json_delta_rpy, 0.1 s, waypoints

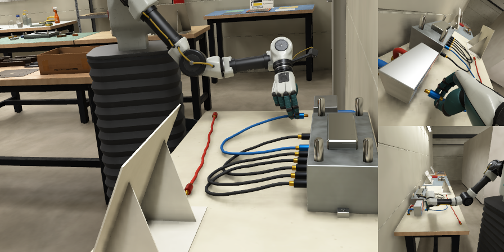R 510 -460 59, 15 -5 -99, -27 -96 0, 11, tips 14 31 124, 24 59 126, 6 56 126, -10 43 56, -22 42 51. Base. Camera 194 -1998 521, -2 96 -29, 100 -1 -9

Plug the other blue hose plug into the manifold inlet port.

{"arm": {"position": {"x": 6.9, "y": -3.3, "z": -2.0}, "rotation": {"roll": 0.0, "pitch": -0.4, "yaw": -0.3}, "grip": 0.00, "thumb": {"thumb_x": 2.8, "thumb_y": 25.3, "thumb_z": -9.7}, "index": {"index_x": -2.3, "index_y": -13.0, "index_z": -5.3}, "middle": {"middle_x": -0.4, "middle_y": -12.2, "middle_z": -6.2}, "ring": {"ring_x": -0.1, "ring_y": 0.2, "ring_z": -0.1}, "little": {"little_x": 0.3, "little_y": 0.0, "little_z": -0.1}}, "base": {"forward": 0.1, "left": -0.5, "turn_left": 0.0}}
